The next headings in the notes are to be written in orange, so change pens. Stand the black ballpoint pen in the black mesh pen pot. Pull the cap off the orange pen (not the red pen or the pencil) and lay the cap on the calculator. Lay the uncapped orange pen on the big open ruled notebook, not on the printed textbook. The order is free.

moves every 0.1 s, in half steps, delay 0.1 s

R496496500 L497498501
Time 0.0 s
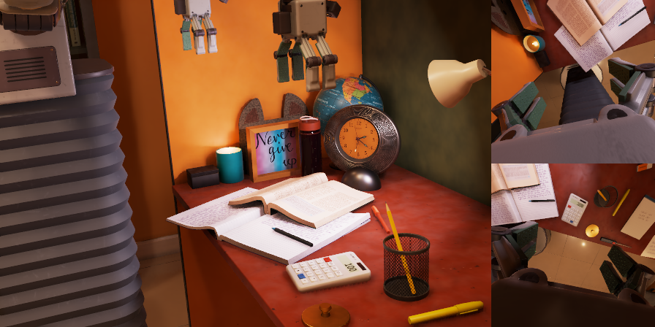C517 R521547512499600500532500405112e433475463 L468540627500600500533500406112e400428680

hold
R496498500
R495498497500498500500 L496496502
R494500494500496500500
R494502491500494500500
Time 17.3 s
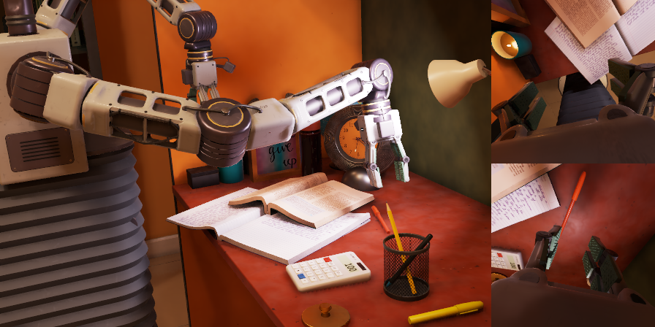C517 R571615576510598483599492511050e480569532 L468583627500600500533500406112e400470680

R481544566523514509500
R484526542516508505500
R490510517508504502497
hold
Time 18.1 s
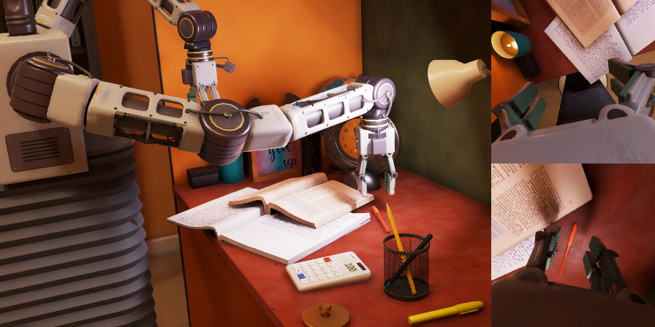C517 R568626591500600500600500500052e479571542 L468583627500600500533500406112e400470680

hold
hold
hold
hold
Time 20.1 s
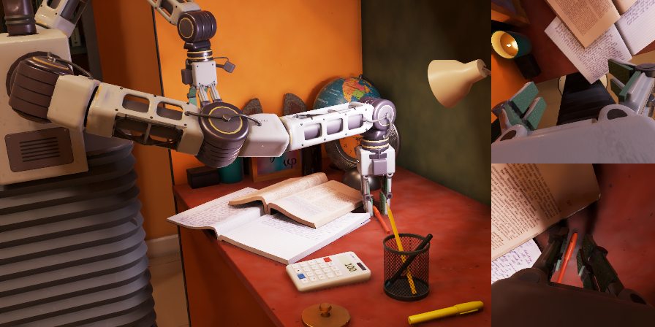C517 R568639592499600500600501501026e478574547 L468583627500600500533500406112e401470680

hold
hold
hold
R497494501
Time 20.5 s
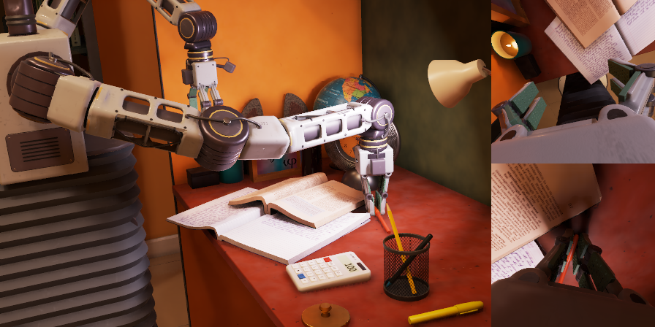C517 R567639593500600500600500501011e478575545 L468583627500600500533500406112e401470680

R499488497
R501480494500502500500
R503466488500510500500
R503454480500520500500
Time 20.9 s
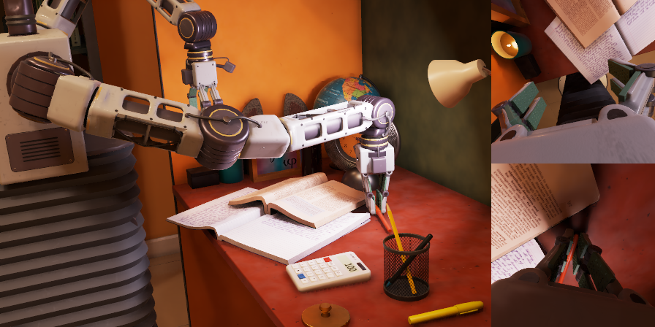C517 R568637592500600500600500500011e478574545 L468583627500600500533500406112e400470680

R498450476500528500500e507484481
R491452476500534500500
R485456475499538502500
R479458473499538502500
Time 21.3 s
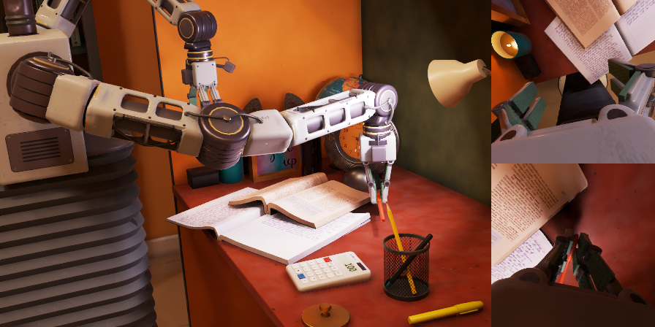C517 R568628587501600500598499482011e479573539 L468583627500600500533500406112e400470680

R474464473500538500500
R468468471502538501500
R464472471502538501500
R461474472499538502500
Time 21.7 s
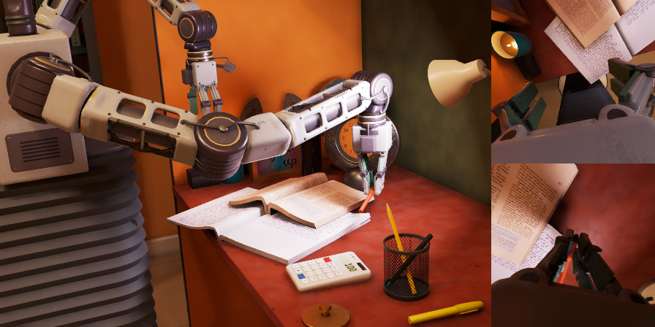C517 R564621582501600500589499455011e477576530 L468583627500600500533500406112e400470680

R456478473499538502500
R454480472501538503500
R450486470501538503500
R449488472501538503500e480518460
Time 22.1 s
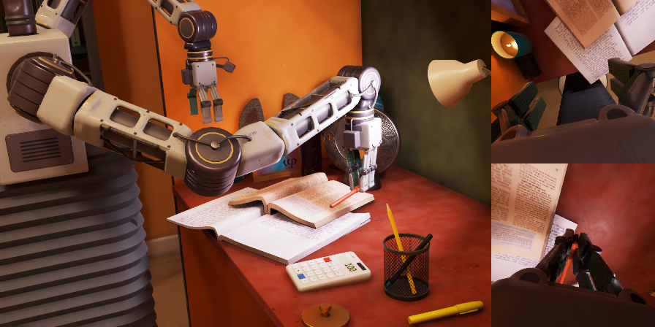C517 R556616575501600500574499432011e474581520 L468583627500600500533500406112e400471680

R447492472499538502500e480510453
R447494472499538502500e479502445
R446498474502538501500e478498444
R446502474502538501500e478494444 L494498499501500498491
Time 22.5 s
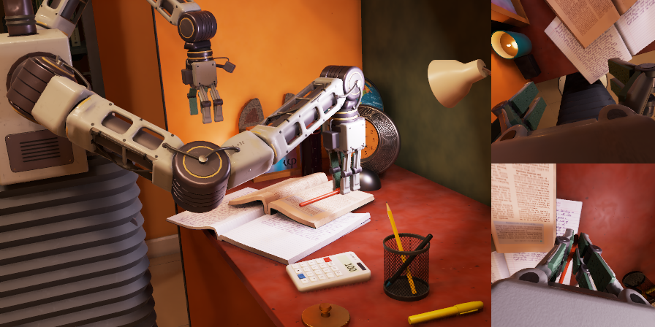C517 R545615569501600499552499415011e469584509 L468583627500600500533500406112e400471680

R446506474501538503500e477490446 L483504482500506493500e506506509
R446510474501538503500e477490449 L468514460500514488479e513514517
R449510476501538503500e475496457 L467526435499520483500e526520511
R450514479501538503500 L474538419499526478480e538524488
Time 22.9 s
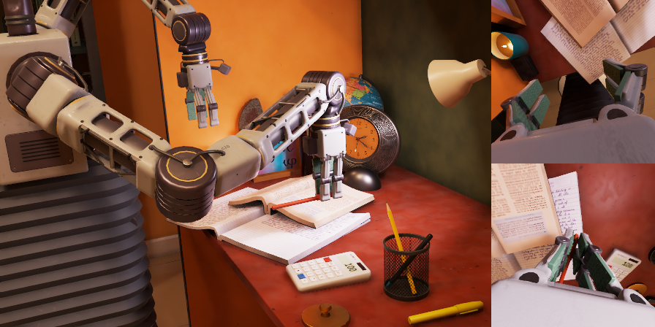C517 R535616563501600500526500404011e463582496 L465584623504600500528499404095e401471682

R454518479502538501500 L491546408498528476500e541516452
R459520479502538501500 L508550406498528473479
R463522480500538500500 L521552408498528473500
R465524484499534502500 L527550418498528476500
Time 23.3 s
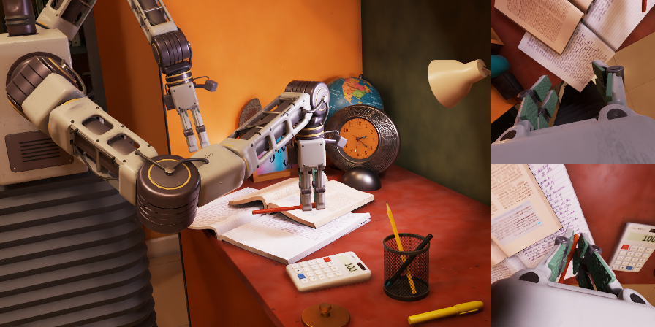C517 R526620559500600500499500400011e456583488 L463594605520598497509495401067e408474672

R477514491499522502500 L520530451499518486500e524518449
R491502499 Le522520502
L501496503498500496500e524522533
Le527526537
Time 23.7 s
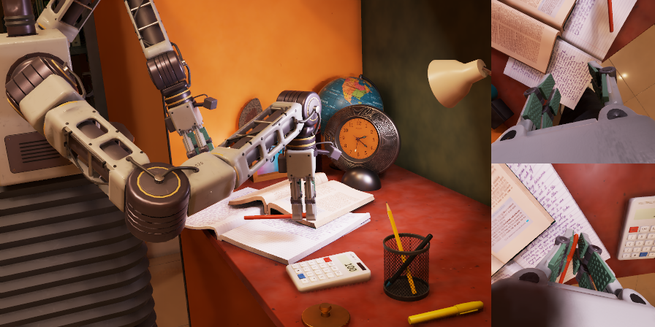C517 R521624556500600500482500402011e453585485 L467601593529595494496495400061e413477661

L499498502e529530537
Le529534537
Le528536538
Le527538537
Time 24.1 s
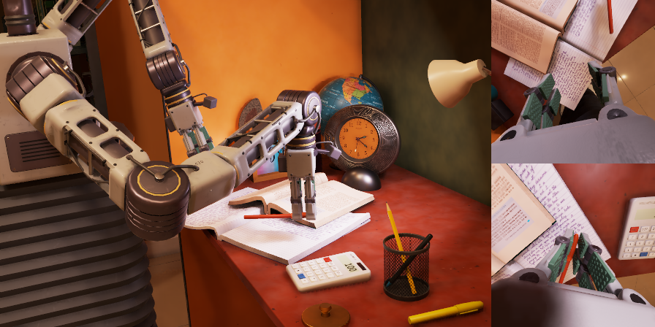C517 R521624556500600500482500402011e453584485 L467601593530595493496494400061e418482669

Le528542538
L505506510e528544536
L510502511
R507500507 L511500509
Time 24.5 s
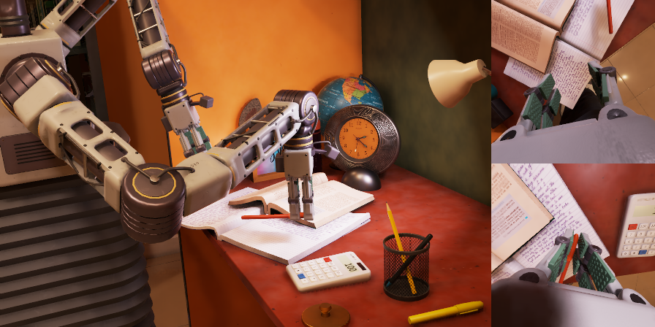C517 R520623555500600500482500402011e453585485 L465601592531595494495495400061e420486674

hold
hold
hold
L506502509499500502500e498494487
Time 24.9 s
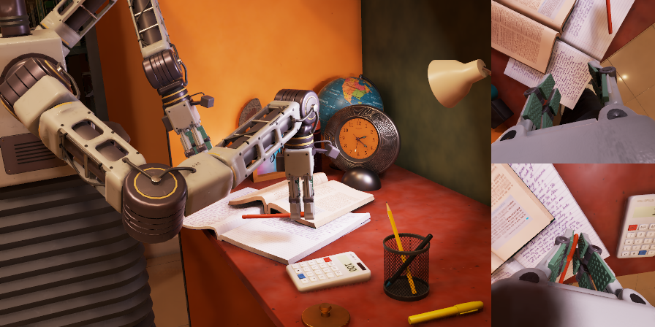C517 R520623555500600500482500402011e454585486 L466600592531595494495495400061e421486674

Le492488479
L505500503e489482472
Le486478468
L502498501
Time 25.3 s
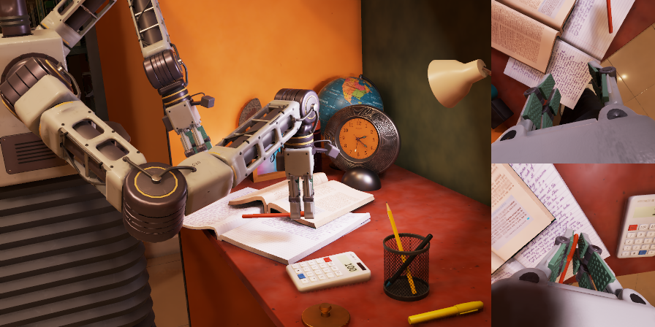C517 R521623556500600500482500402011e453585486 L466601593531595493495494400061e420485673

L499498497
R498498499
L497500498
hold
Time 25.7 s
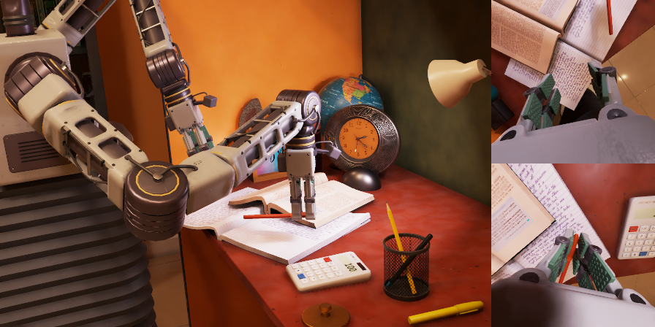C517 R521623556500600500482500402011e453585485 L467601593531595493495495400061e419484671

hold
hold
R503474495500508500500 L499500502
R507448488500516500500e511474493
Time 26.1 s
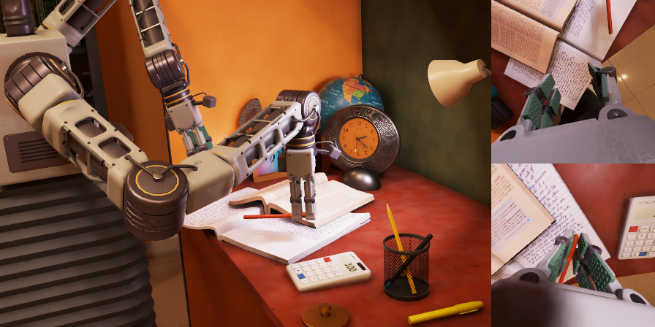C517 R521624556500600500482500402011e453585485 L467601593531595493495495400061e419484671

R510424480500522500500e517452484
R510412476500526500500e518436478
R512404472502530501500e515430476
R512406472502528501500e515434483 L497498501
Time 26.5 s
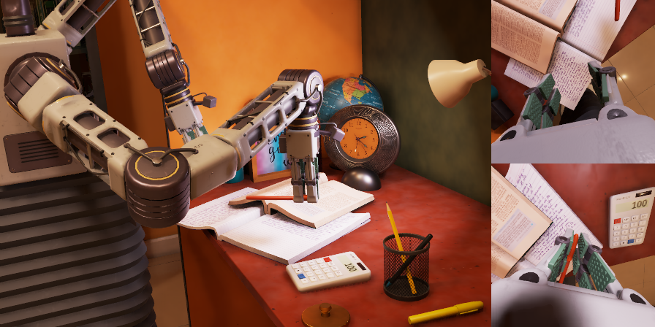C517 R523610552500600500468500405011e456576482 L467601593531595493495495400061e419484671

R511422478500524500500e510446487
R507444485500518500500e509460494
R502468492e505478499
Re501492498
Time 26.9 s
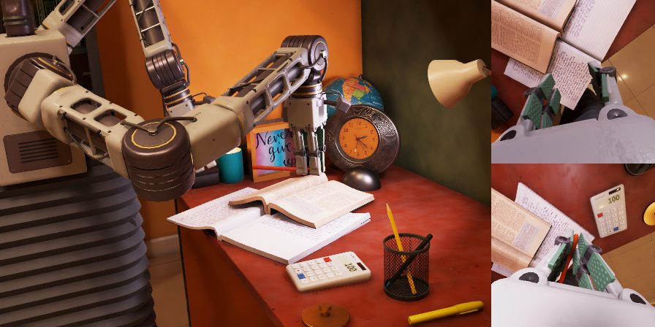C517 R525594547500600500452500412011e457564478 L467601593530595493495495400061e419484671

hold
hold
hold
hold
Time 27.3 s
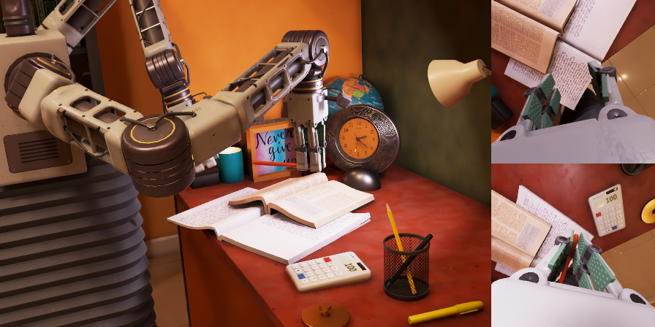C517 R525593547500600500451500413011e458563478 L467601593531595493495495400061e419484671

R501498503
R502500504
hold
hold
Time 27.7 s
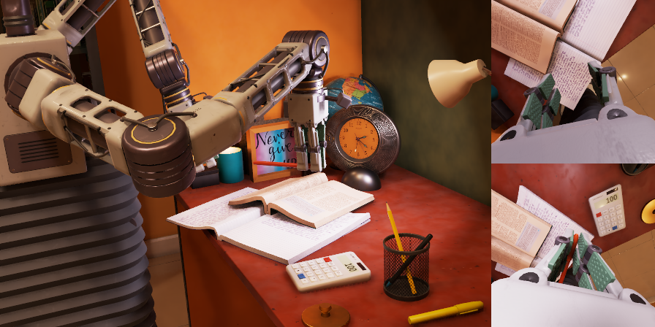C517 R526593547500600500451500413011e458563478 L467601593531595493495495400061e419484671

hold
Le497494489
Le487480471
L497498501e477472458
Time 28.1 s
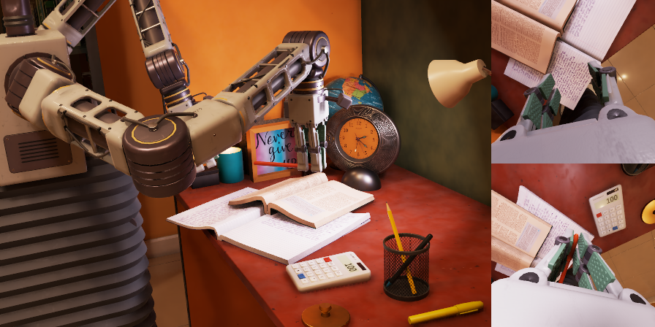C517 R526593547500600500451500413011e458563478 L467601593530595493495495400061e419483670

Le473472456
Le475476457
Le477478458
L497496501e478482459
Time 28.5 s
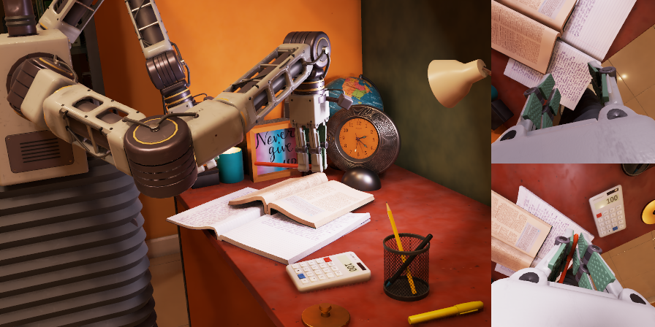C517 R526593547500600500451500413011e458563478 L467601593530595493495495400061e413477661

Le479486461
Le487492471
hold
hold
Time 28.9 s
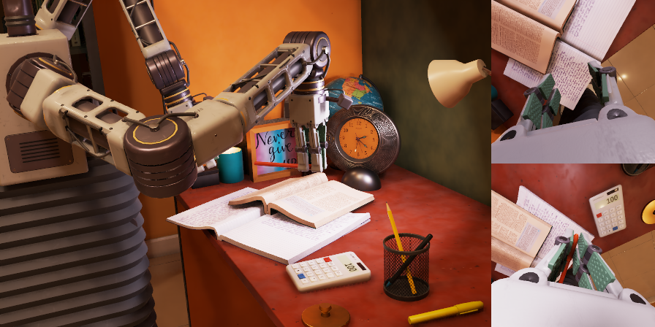C517 R526593547500600500451500413011e458563478 L467601593531595493495495400061e407473653

hold
L522482476498514492491e521516515
L543468453498524485500e536528529
L536472464498518487500e532524524
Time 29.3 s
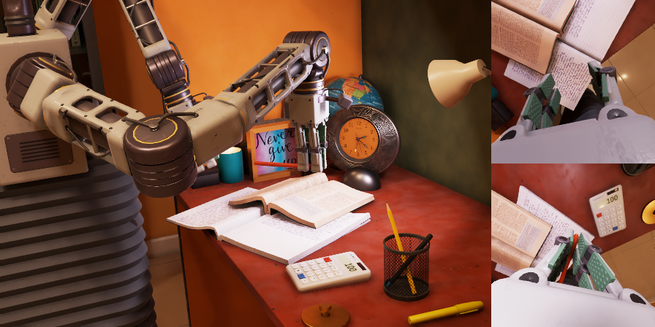C517 R526593547500600500451500413011e458563478 L468600591532594492492494401061e408473654

L513488487e515512509
Le506504501
hold
hold
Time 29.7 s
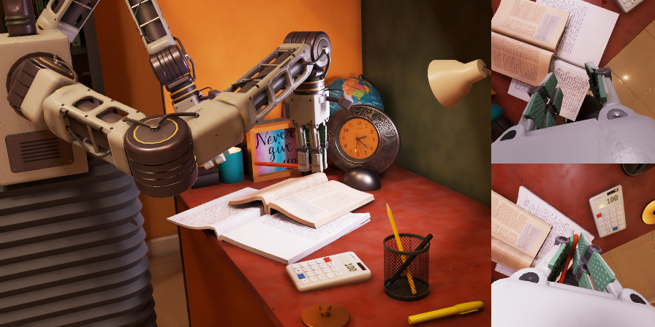C517 R526593547500600500451500413011e458563478 L473597586536593489483494402052e412476657

L497498501501500498500
hold
hold
hold
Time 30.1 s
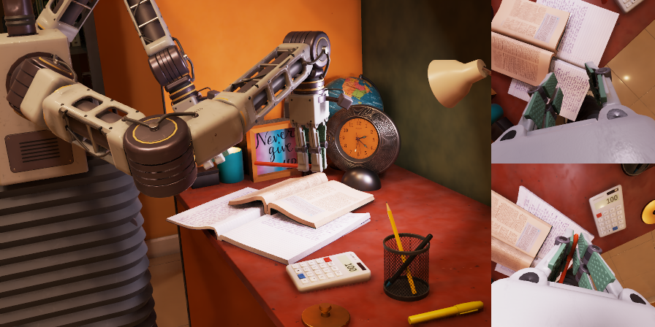C517 R526593547500600500451500413011e458563478 L473597586537592489483495402052e411476656

hold
hold
L496494502
L495494504
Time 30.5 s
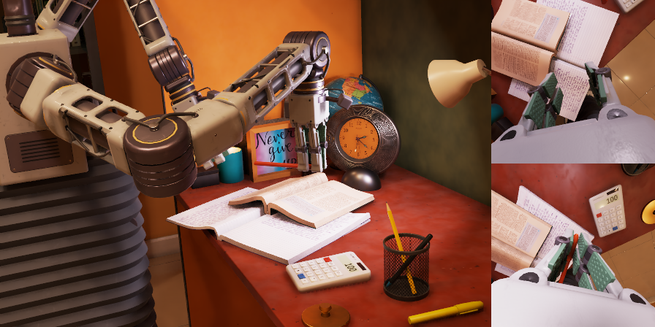C517 R526593547500600500451500413011e458563478 L473597586537592489483495402052e411476656

hold
hold
hold
hold
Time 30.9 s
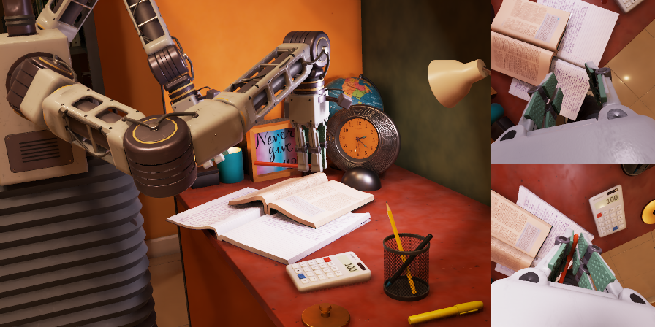C517 R526593547500600500451500413011e458563478 L473596586537592489483495402052e411475657

Le496498488
Le486492473
L496496500e484490472
Le493496484
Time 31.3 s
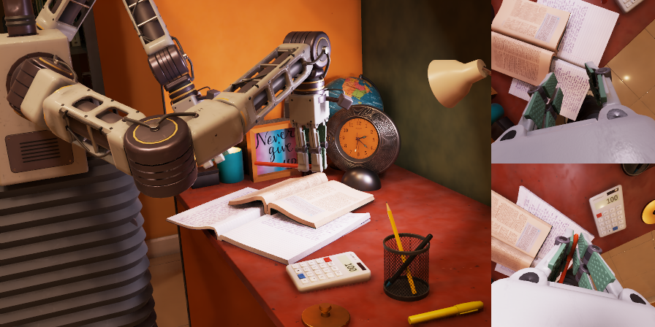C517 R526593547500600500451500413011e458563478 L473597586537592489483495402052e409474654

hold
hold
L499496502
L506490494499504497500
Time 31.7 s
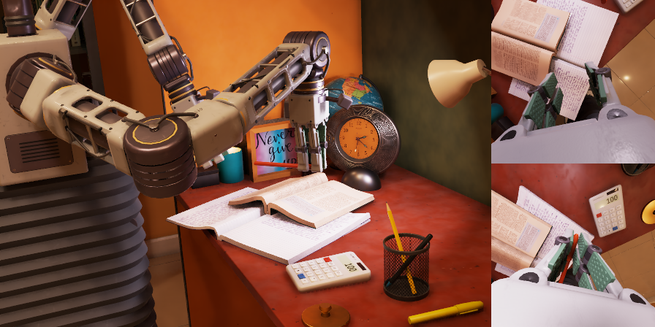C517 R526593547500600500451500413011e458563478 L473596586537592489483495402052e408473652

L522476476498514492500
L543456453496524484500
L559436438494532475500e518512509
L562426433494536471500e519514511
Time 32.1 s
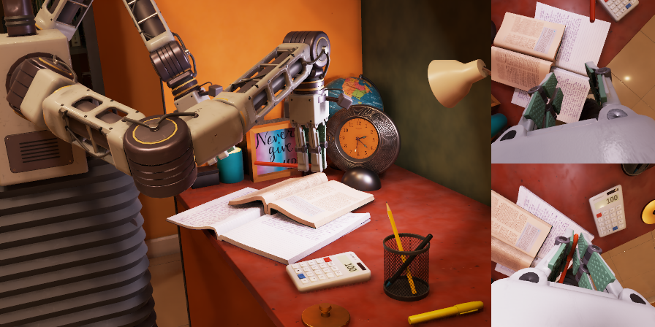C517 R526593547500600500451500413011e458563478 L478592581541590484474495404052e409474653

L558426439496532472500e517514510
L542440458497524477500e513512506
L522462476498514485500e510506503
hold
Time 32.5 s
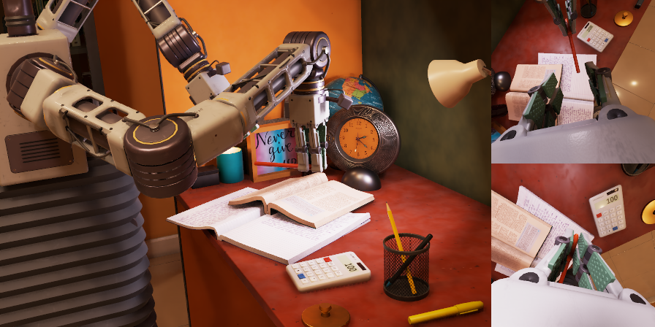C517 R526593547500600500451500413011e458563478 L490579568551581471453499412052e411476655

hold
hold
hold
R491484506
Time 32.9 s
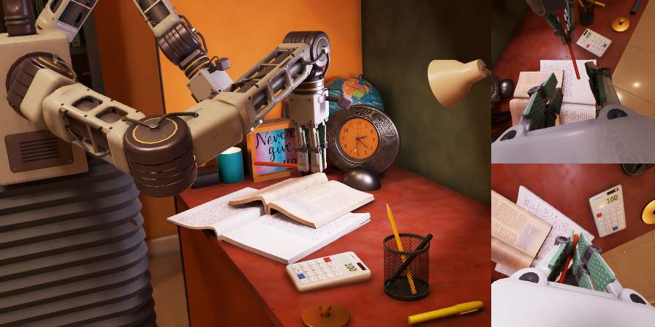C517 R526593547500600500451500413011e458563478 L491577567553579470451500413052e411476655

R486472512e509490505
R480458518e510478503
R477454519e509470501
R474454519e510472503 L497496501
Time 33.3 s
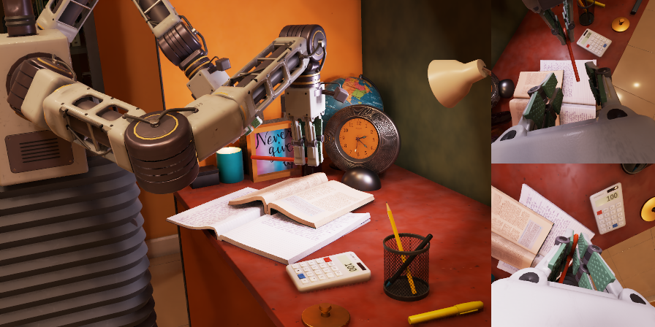C517 R524589549500600500451500413011e458561478 L491577567553579470451500413052e411476655

R474462519e509482505
R475472518e505490503
R475482515e505486503
R479488511e501488498
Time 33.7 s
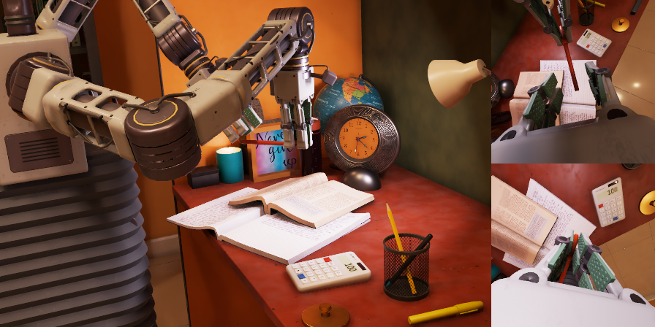C517 R519581553500600500451500413011e459556478 L491577567553579470451500413052e411476655

R485490510e499490497
R490494505
hold
hold
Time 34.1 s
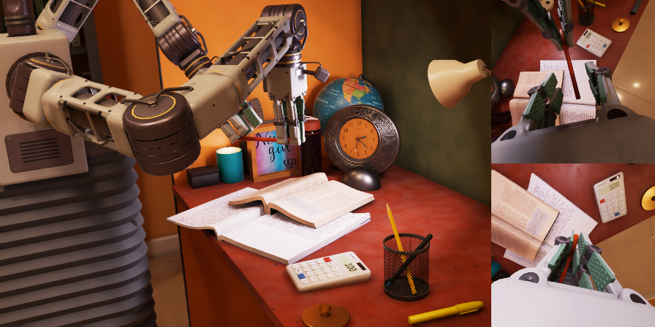C517 R516580555500600500451500413011e459554478 L491577567553579470451500413052e411476655

hold
hold
hold
hold
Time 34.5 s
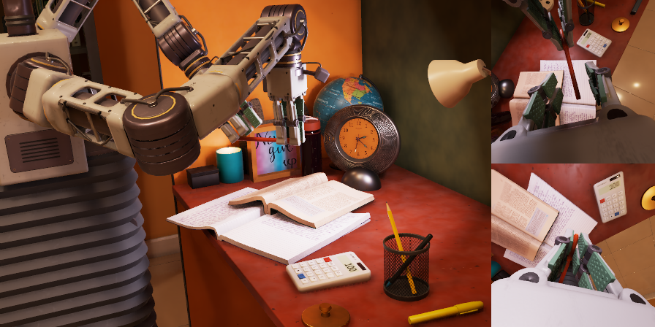C517 R516580555500600500451500413011e459554478 L491577567553579470451500413052e411476655

R496496500
hold
hold
R498496503
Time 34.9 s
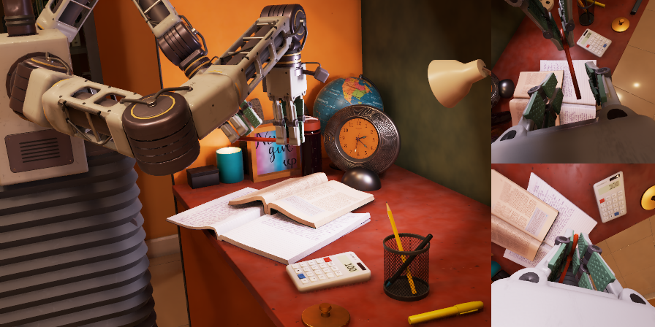C517 R516580554500600500451500413011e459554477 L491577567553579470451500413052e411476655

hold
R496494502 L497496501500500500460
R497490501 L497496501500500500460
R497490501 L497498501500500500460
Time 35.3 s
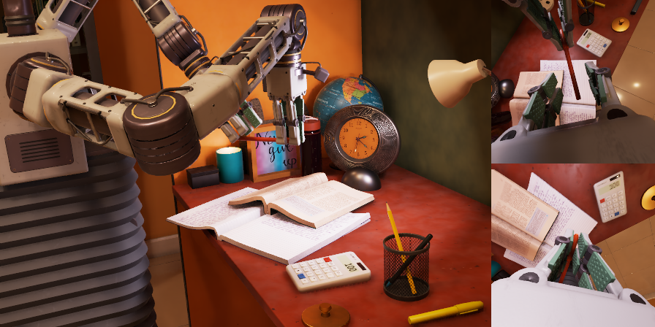C517 R516580555500600500451500413011e459554478 L491577567553579470451500413051e411476655

L496498502500500500461
hold
hold
hold
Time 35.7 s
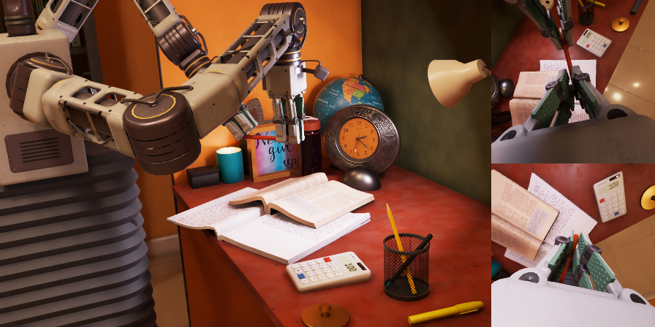C517 R516579555500600500451500413011e459554478 L491577567553579470451500413008e412476655

hold
hold
R501496498
R507496497
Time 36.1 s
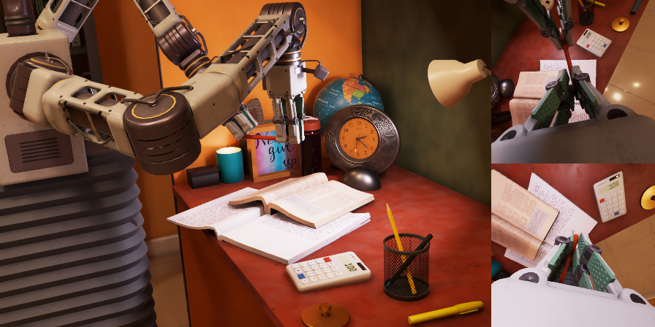C517 R516579555500600500451500413011e459554478 L491577567553579470451500413008e411476655

R513496494
R517496492
R523496486
R527496483
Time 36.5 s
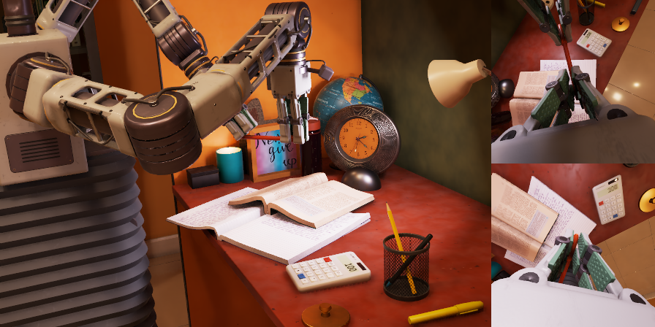C517 R519579553500600500451500413011e460554478 L491577567553579470451500413008e411476655

R532496482
R532496482
R519496488
hold
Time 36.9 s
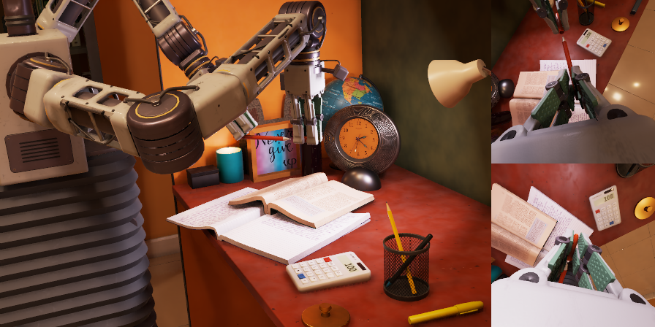C517 R526579549500600500451500413011e461554479 L491577567553579470451500413008e411476655

hold
R496496502
R500496500
R513496487500498500500
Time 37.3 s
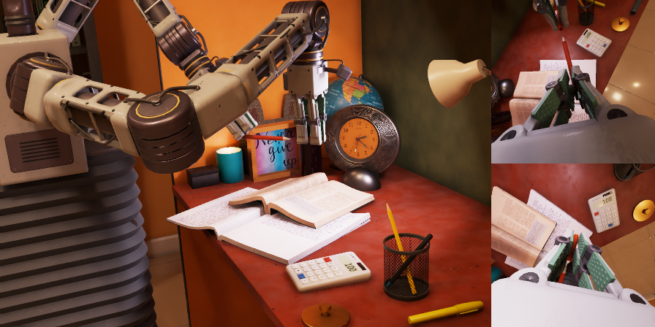C517 R526579549500600500451500413011e461554479 L491577567553579470451500413008e411476655

R524494468500494500500
R517490445500482500500
R503486427500472500500
R491484419498468499500
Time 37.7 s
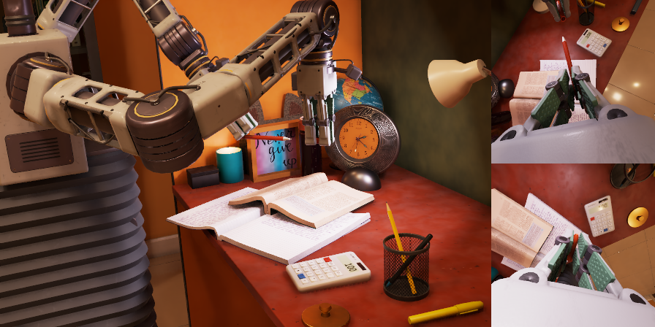C517 R530578542500600500457500410011e460553478 L491577567553579470451500413008e411476655

R489484418498468499500
R488484420498468499500
R490486424500468500500
R491486438500474500500
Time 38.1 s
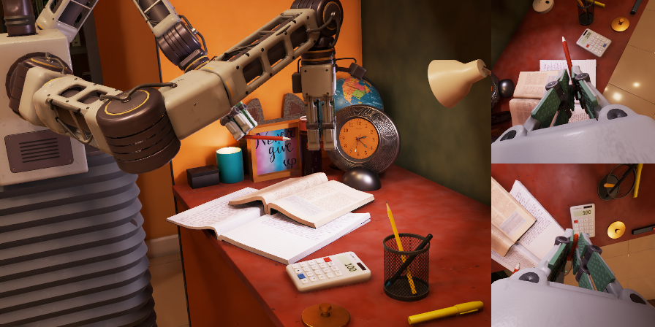C517 R529576525500600500479500402011e451550469 L491577567553579470451500413008e411476655

R495488455498480499500
R496492476
hold
R496498502499500502500
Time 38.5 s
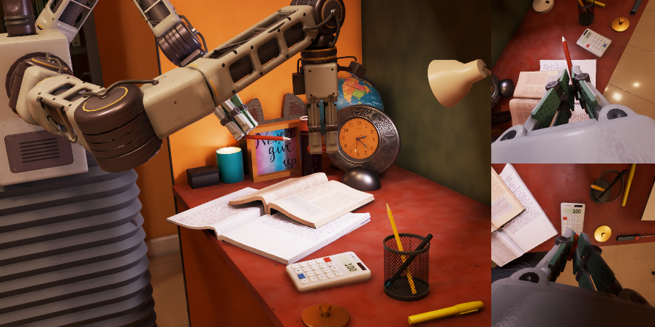C517 R528574515500600500493500400011e445547465 L491577567553579470451500413008e411476655

hold
R497496501
hold
hold
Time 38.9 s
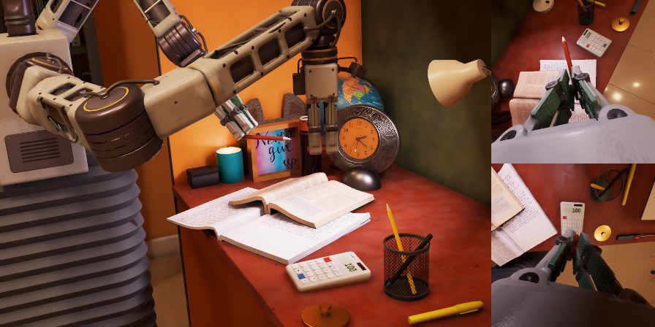C517 R528574515499600500493500400011e446548465 L491577567553579470451500413008e411476655

hold
hold
R497496501
hold
